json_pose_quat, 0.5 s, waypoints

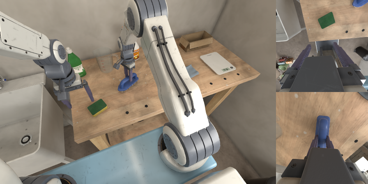R 770 -179 954, 0 0 -100, -92 -40 0, 25. L 587 86 1097, 0 0 -100, 0 -100 0, 80. Camera 229 -27 1555, 56 -22 -80, -37 -93 0
{"right": {"position": [0.770, -0.179, 0.954], "rotation": [0.000, -0.836, 0.549, 0.002], "gripper": 0.025}, "left": {"position": [0.587, 0.086, 1.097], "rotation": [0.000, -1.000, 0.000, 0.000], "gripper": 0.080}}

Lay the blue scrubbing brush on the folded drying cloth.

{"right": {"position": [0.757, -0.256, 1.011], "rotation": [0.002, -0.814, 0.581, 0.000], "gripper": 0.000}}
